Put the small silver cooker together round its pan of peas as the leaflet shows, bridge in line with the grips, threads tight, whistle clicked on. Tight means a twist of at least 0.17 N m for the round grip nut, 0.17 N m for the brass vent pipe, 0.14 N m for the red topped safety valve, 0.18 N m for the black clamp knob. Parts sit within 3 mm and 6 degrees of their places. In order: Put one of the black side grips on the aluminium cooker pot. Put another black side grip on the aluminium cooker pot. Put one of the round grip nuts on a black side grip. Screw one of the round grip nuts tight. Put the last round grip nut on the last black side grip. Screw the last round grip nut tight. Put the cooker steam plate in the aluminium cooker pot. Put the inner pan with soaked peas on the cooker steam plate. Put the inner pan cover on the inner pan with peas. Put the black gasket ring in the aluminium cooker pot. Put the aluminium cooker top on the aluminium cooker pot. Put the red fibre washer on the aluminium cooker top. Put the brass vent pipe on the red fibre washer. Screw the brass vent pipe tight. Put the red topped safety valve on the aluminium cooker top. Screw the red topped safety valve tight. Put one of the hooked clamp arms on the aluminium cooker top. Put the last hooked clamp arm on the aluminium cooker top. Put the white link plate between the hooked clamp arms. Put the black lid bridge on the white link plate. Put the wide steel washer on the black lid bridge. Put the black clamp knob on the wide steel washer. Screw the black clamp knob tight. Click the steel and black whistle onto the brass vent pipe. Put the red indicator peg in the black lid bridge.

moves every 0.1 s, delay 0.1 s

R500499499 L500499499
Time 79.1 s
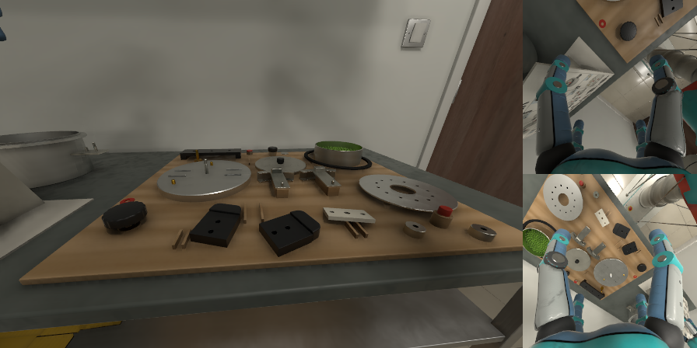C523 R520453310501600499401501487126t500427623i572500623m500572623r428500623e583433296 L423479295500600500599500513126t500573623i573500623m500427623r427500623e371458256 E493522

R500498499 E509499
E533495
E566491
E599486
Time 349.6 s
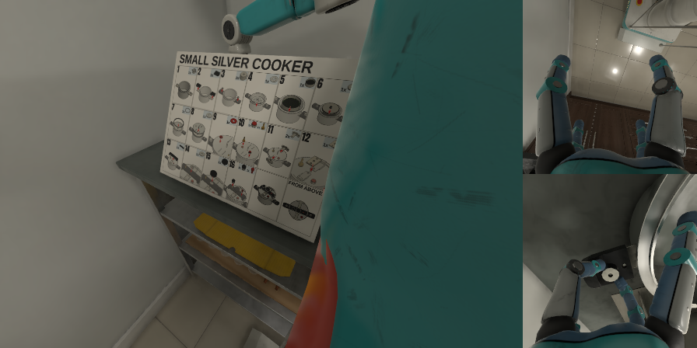C538 R481551408501600501492501400022t500483623i596500608m500518623r404500608e532479360 L412533191500600499586501550126t500573623i573500623m500427623r427500623e404466120 E440538

Rt500499500m500495500
Rt500504498m500494498
Rt500510495i496500503m500486493r503500502
Rt500516491i495500504m500479487r505500505
R501498500500502500500t500516491i495500504m500479487e500496499
R501498499501514500500t500516491i495500504m500478487r505500504
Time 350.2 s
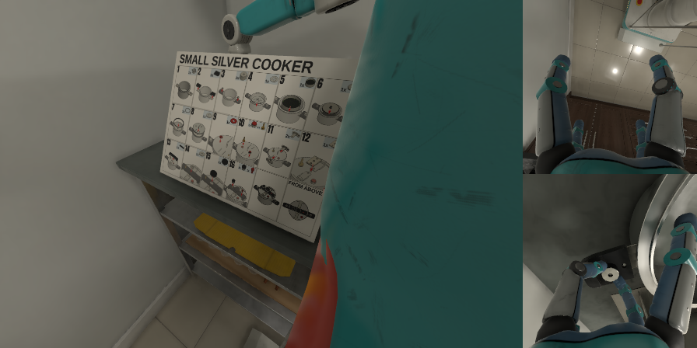C538 R481551408501600501492501400017t500485623i593500611m500516623r406500611e532479360 L412533191500600499586501550126t500573623i573500623m500427623r427500623e404466120 E440538

R501498499501527500500i495500504r505500504
R501498499500533500500i495500504r505500504
R501498499500534501500i494500504r506500504
R501497500500534501500
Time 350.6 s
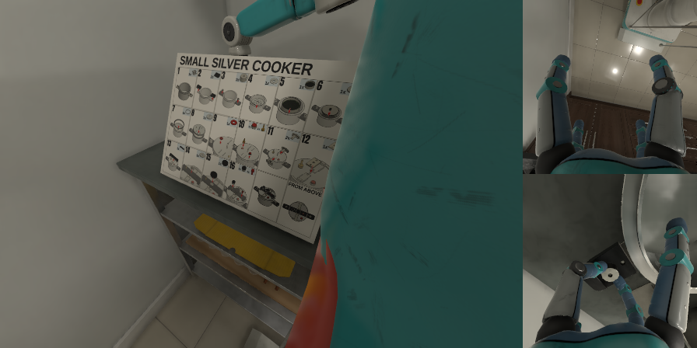C538 R481552408502600501459502409017t500485623i588500615m500515623r411500615e532479360 L412534191500600499586501550126t500573623i573500623m500427623r427500623e404466120 E440538

R501497500500531500500i494500504
R500498499500519500500i494500503r504500502
R500497499500507500500r504500502
Rr505500502
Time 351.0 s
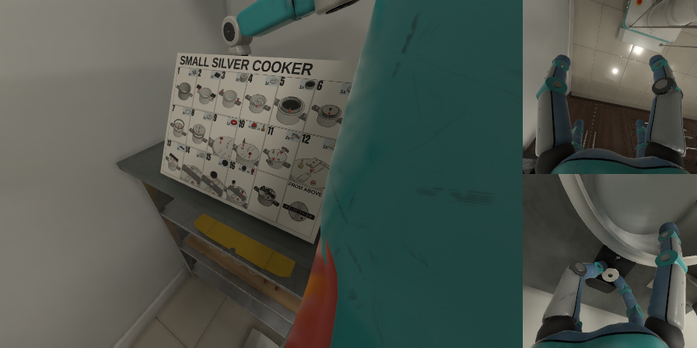C538 R481552409502600501426502433017t500485623i582500619m500515623r417500618e532480360 L412534191500600499586501550126t500573623i573500623m500427623r427500623e404466120 E440538

R501498499i497500502r505500502
Ri496500502r505500502
hold
Ri499500500
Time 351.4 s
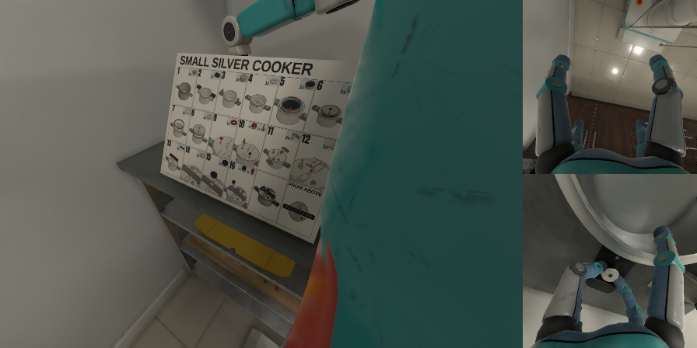C538 R482551409502600501426502433017t500485623i577500622m500515623r423500621e533478361 L414532191500600499586501551126t500573623i573500623m500427623r427500623e406465121 E440538

Ri499500500
Rt500514493m500480489
Rt500507497m500491496
Rt500499500m500501500
Rt500498500m500502500
Rt500497500m500503500
Rt500497500m500503500
R500499500t500495500i508500496m500505500r492500496
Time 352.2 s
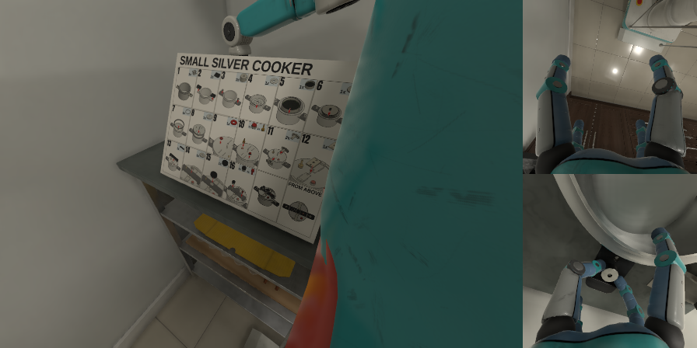C538 R481552408502600501425502434023t500482623i575500622m500518623r424500621e532480360 L412534191500600499586501550126t500573623i573500623m500427623r427500623e404466120 E440538

Ri512500494m500504500r489500494
Ri515500491r485500491
Ri513500491r487500491
Ri510500492r490500493
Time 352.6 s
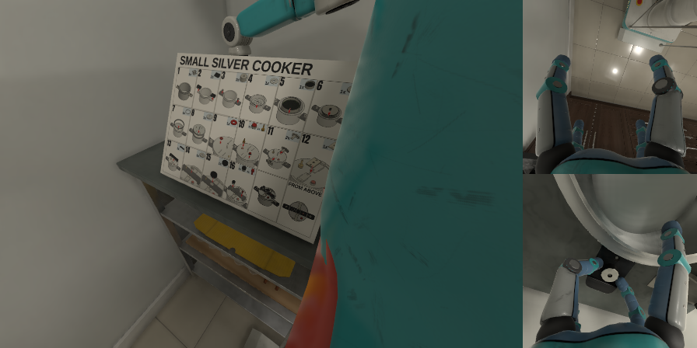C538 R481552409502600501425502434031t500478623i587500616m500522623r413500615e532480360 L412534191500600499586501550126t500573623i573500623m500427623r427500623e404466120 E440538

R501498500500494500500i507500495m500501500
R500498499500487500500i504500497r496500497
R500499499500477500500
R501499500500468500500
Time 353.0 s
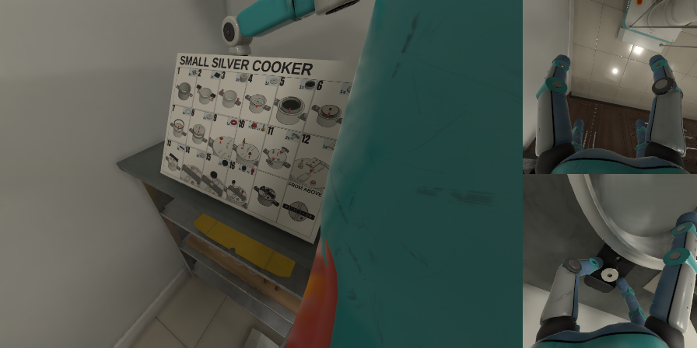C538 R481552408501600501435502424032t500478623i596500609m500523623r404500609e532480360 L412534191500600499586501550126t500573623i573500623m500427623r427500623e404466120 E440538

R502499500500464500500
R501498500500464500500
R501498500500475500500t500499500
R501499500500489500500
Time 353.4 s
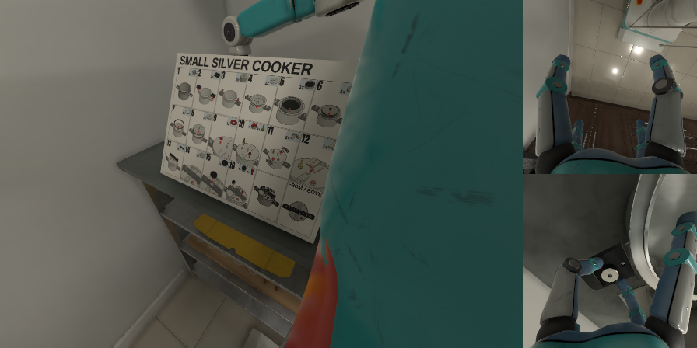C538 R481552408501600501481501402032t500478623i596500609m500522623r404500608e532480360 L412534191500600499586501550126t500573623i573500623m500427623r427500623e404466120 E440538

hold
hold
Rt500505500m500496500
hold
R500498499500501500500t500505500
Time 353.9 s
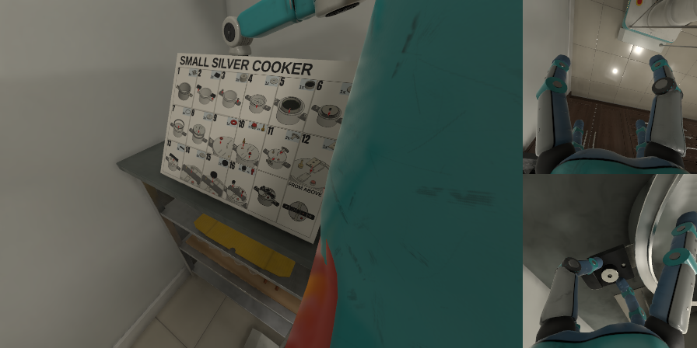C538 R481552408501600501485501401031t500478623i596500609m500522623r404500608e532481360 L412534191500600499586501550126t500573623i573500623m500427623r427500623e404466120 E440538

R500498499500504500500t500505500m500496500
R500498500500506500500t500505500m500496500
R501498500500507500500t500500499m500496500
R501498499500507500500t500503499m500497499
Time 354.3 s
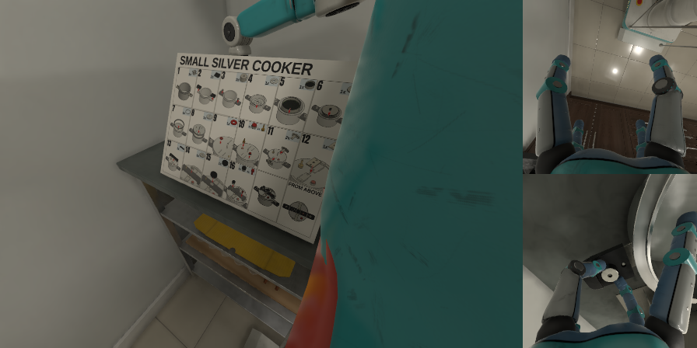C538 R481552408501600501480502402022t500483624i596500609m500518623r404500608e532481360 L412534191500600499586501550126t500573623i573500623m500427623r427500623e404466120 E440538

R501498499500507500500t500516491i498500502m500479488r502500502
R501498500500507500500t500527482i495500504m500466474r504500504
R501498499500507500500t500531476m500461465r506500505
R500498499500507500500t500530477i495500504r506500505
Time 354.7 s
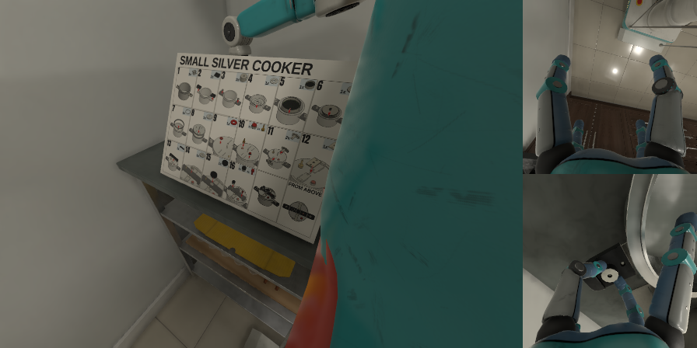C538 R481552408501600501470501405018t500485623i594500610m500516622r405500610e532481360 L412534191500600499586501550126t500573623i573500623m500427623r427500623e404466120 E440538

R499497500501507501500t500528479i495500504m500462467r505500504
R498497500501506501500t500516487i495500504m500476478r505500504 L500499500
R500498500500506500500t500516487i494500504m500476479r505500504
R501498500500499500500t500492507i508500493m500508508r493500494
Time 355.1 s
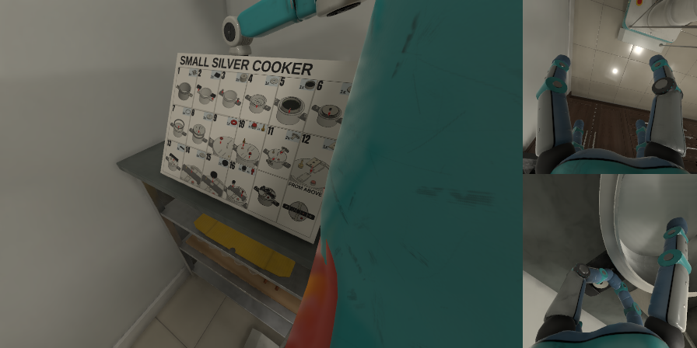C538 R481552408501600502461502408000t500497616i589500615m500503615r411500615e533481360 L412534191500600499586501550126t500573623i573500623m500427623r427500623e404466120 E440538

Rt500494506
Rt500498505m500506506
Rt500505502m500500503
Rm500497501r498500498
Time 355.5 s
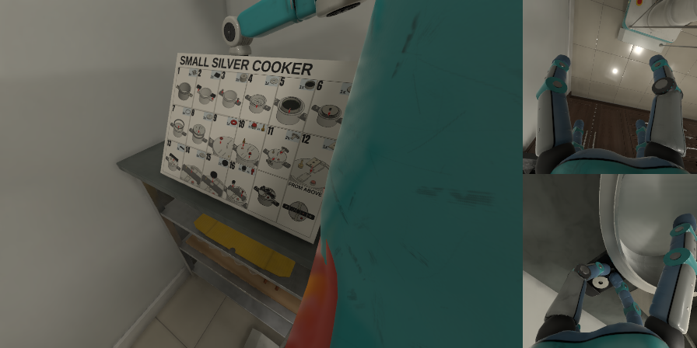C538 R481552408501600502461502408005t500491623i595500610m500509622r406500610e533481360 L412534191500600499586501550126t500573623i573500623m500427623r427500623e404466120 E440538

Rm500495500
Rm500494500
Rt500514491i498500502m500481487r502500502
Rt500525481i496500504m500467471r505500504
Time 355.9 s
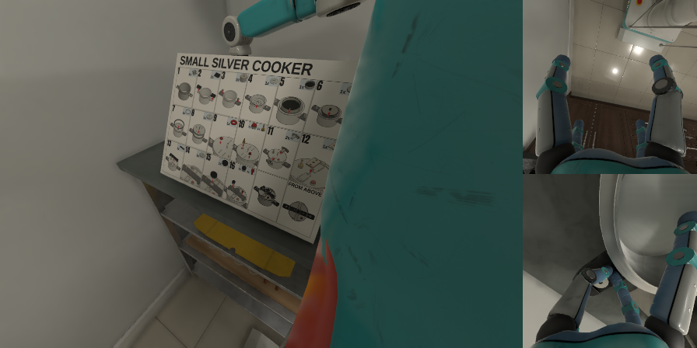C538 R481552408501600502461502408000t500496624i596500608m500507624r404500609e533481360 L412534191500600499586501550126t500573623i573500623m500427623r427500623e404466120 E440538

Rt500529475i495500504m500463461
Rt500530472i495500504m500462458r505500504
Rt500529473i495500504r505500504
Ri495500504r505500504
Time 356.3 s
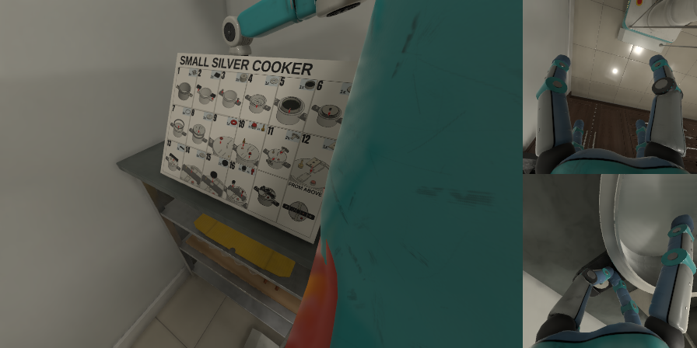C538 R481552408501600502461502408000t500498622i592500612m500505623r409500612e533481360 L412534191500600499586501550126t500573623i573500623m500427623r427500623e404466120 E440538

Ri494500504r506500504
Ri494500504r506500504
Rt500528474i495500503r505500503
Rt500523480i499500501m500467467r501500501
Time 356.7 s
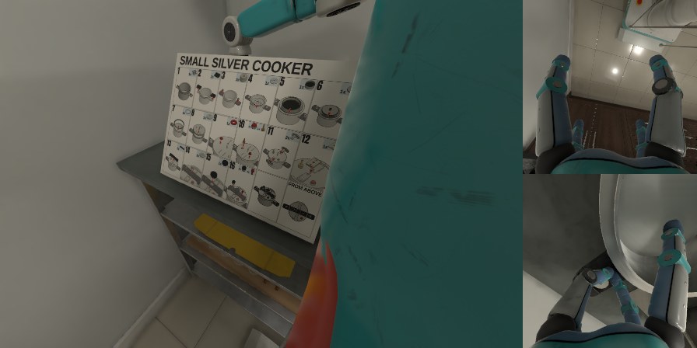C538 R481552408501600502461502408000t500498622i586500617m500505623r415500617e533481360 L412534191500600499586501550126t500573623i573500623m500427623r427500623e404466120 E440538

Rt500504493i506500496m500487488r494500496
Rt500485500i510500493m500511499r490500493
Rt500482501i511500491m500517501r489500491
Rt500484502i507500494r492500494
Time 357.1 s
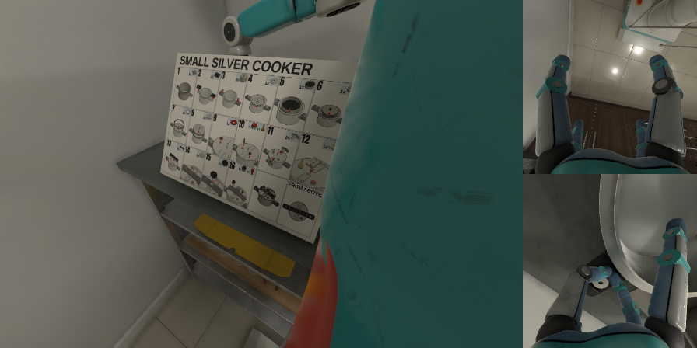C538 R481552408501600502461502408002t500491621i591500613m500506620r410500614e533481360 L412534191500600499586501550126t500573623i573500623m500427623r427500623e404466120 E440538

Rr495500496
Ri503500497
hold
hold
R501496499
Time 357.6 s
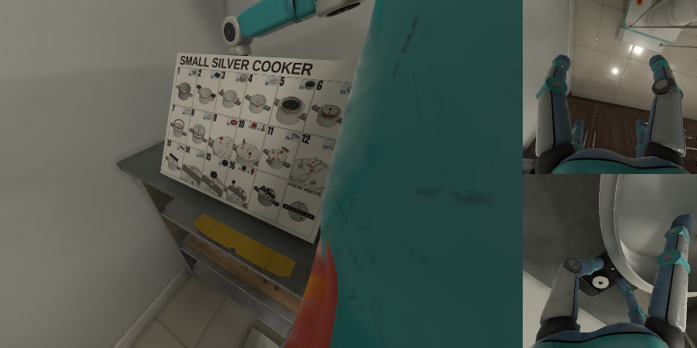C538 R481552408501600502461502408029t500479623i593500611m500521623r404500608e533481360 L412534191500600499586501550126t500573623i573500623m500427623r427500623e404466120 E440538

R501492499
R501488500
R500487501
R500486501
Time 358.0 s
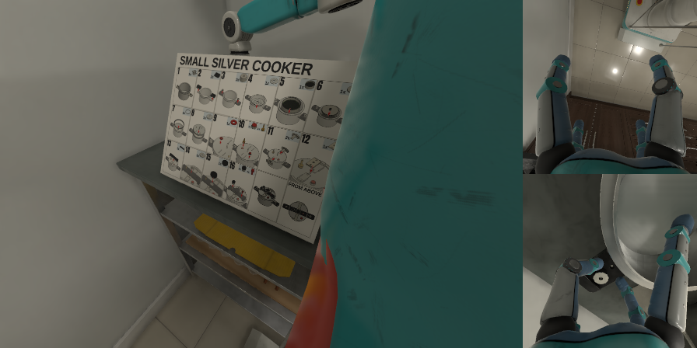C538 R481549408501600502461502408030t500479623i593500611m500521623r404500609e533479361 L412534191500600499586501550126t500573623i573500623m500427623r427500623e404466120 E440538

R500486500
R500487499500496500500
R498488499500490500500
R496490501500486500500
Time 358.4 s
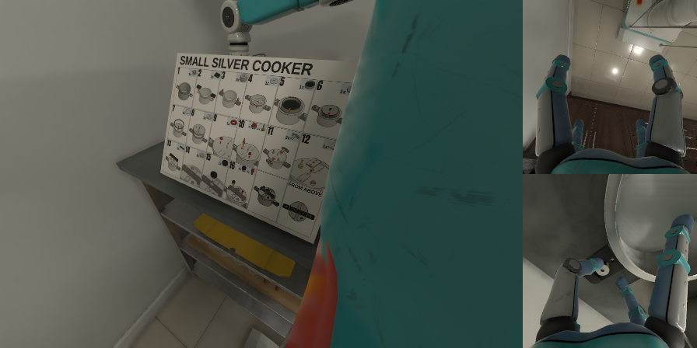C538 R481544408501600502466502406030t500479623i593500611m500521623r404500609e534477361 L412534191500600499586501550126t500573623i573500623m500427623r427500623e404466120 E440538

R496492502499484500500
R496495502499484500500
R496496502500484500500
R497496501500487500500
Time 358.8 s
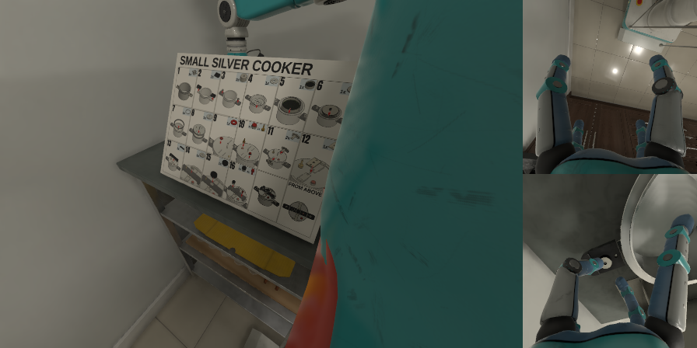C538 R479542409501600501488501401030t500479623i593500611m500521623r404500609e532477361 L412534191500600499586501550126t500573623i573500623m500427623r427500623e404466120 E440538

R498496500500491500500
R500497500500495500500
hold
hold
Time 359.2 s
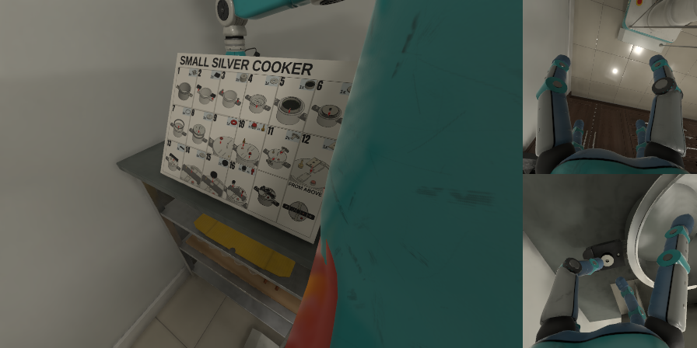C538 R478541410501600501501501400030t500479623i593500611m500521623r404500609e530477360 L412534191500600499586501550126t500573623i573500623m500427623r427500623e404466120 E440538

Rt500499500i502500498m500501500
Rt500492503i499500501m500508503r503500503
Rt500476505i492500506m500524505r511500508
Rt500461503i485500509m500540502r518500512
Rt500461499i482500510m500543498r520500512
Rt500470495m500531495
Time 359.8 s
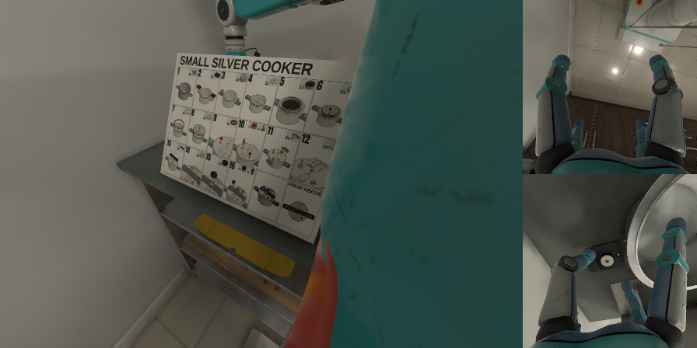C538 R478541410501600501500501400071t500457628i586500616m500541628r413500615e530477360 L412534191500600499586501550126t500573623i573500623m500427623r427500623e404466120 E440538

hold
hold
Rt500498499m500503499
R500498500500498500500t500505499i495500500m500497499r505500500
